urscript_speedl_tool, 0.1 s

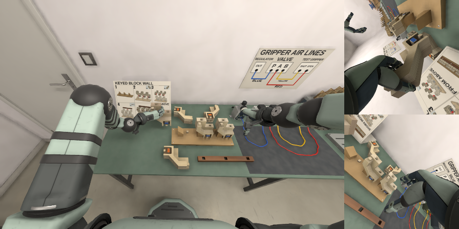R 310 413 306, 0 100 0, 4 0 100, 77, tips 12 -7 104, 18 81 107, 3 85 105, -10 85 102. L -96 505 480, 7 33 94, -100 4 6, 55, tips 13 -7 106, 19 -73 106, 4 -74 106, -10 -75 103. Base. Camera 727, 0 75 66, 100 0 0

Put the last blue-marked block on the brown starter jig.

speedl(in_tool([0.006, 0.004, 0.000, 0.00, 0.00, 0.00]), a=5) # right
rq_move(10) # right
set_thumb([0.000, 0.000, 0.000]) # right
set_index([0.000, 0.000, 0.000]) # right
set_middle([0.000, 0.000, 0.000]) # right
set_ring([0.000, 0.000, 0.000]) # right
speedl(in_tool([0.001, 0.006, 0.004, 0.00, 0.00, 0.00]), a=5) # left
rq_move(131) # left
set_thumb([0.000, 0.000, 0.000]) # left
set_index([0.000, 0.000, 0.000]) # left
set_middle([0.000, 0.000, 0.000]) # left
set_ring([0.000, 0.000, 0.000]) # left
set_base([-0.053, -0.137, 0.01])
